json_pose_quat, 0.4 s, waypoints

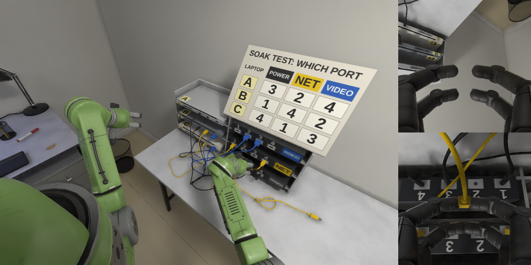R 655 67 908, 78 -21 -59, 27 96 0, 9, tips 20 -12 131, 18 13 131, -18 5 129, -18 -5 130. L 498 523 1109, 71 25 -66, -34 94 0, 16, tips 19 16 131, 18 -16 131, -18 -16 131, -18 16 131. Base. Head 25 41. Camera 109 38 1537, 68 32 -66, 42 -91 0
{"right": {"position": [0.655, 0.067, 0.908], "rotation": [0.446, 0.120, 0.885, -0.060], "gripper": 0.009, "thumb": [0.020, -0.012, 0.131], "index": [0.018, 0.013, 0.131], "middle": [-0.018, 0.005, 0.129], "ring": [-0.018, -0.005, 0.130]}, "left": {"position": [0.498, 0.523, 1.109], "rotation": [0.405, -0.157, 0.898, 0.069], "gripper": 0.016, "thumb": [0.019, 0.016, 0.131], "index": [0.018, -0.016, 0.131], "middle": [-0.018, -0.016, 0.131], "ring": [-0.018, 0.016, 0.131]}, "base": [0.000, 0.000, 0.000], "head": [0.434, 0.721]}

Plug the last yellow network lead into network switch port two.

{"right": {"position": [0.658, 0.089, 0.926], "rotation": [0.436, 0.122, 0.890, -0.059], "gripper": 0.000, "thumb": [0.018, -0.002, 0.125], "index": [0.018, -0.004, 0.122], "middle": [-0.018, -0.008, 0.122], "ring": [-0.018, 0.008, 0.122]}, "left": {"position": [0.498, 0.523, 1.108], "thumb": [0.019, 0.017, 0.131], "middle": [-0.018, -0.015, 0.130], "ring": [-0.018, 0.015, 0.131]}, "head": [0.433, 0.722]}
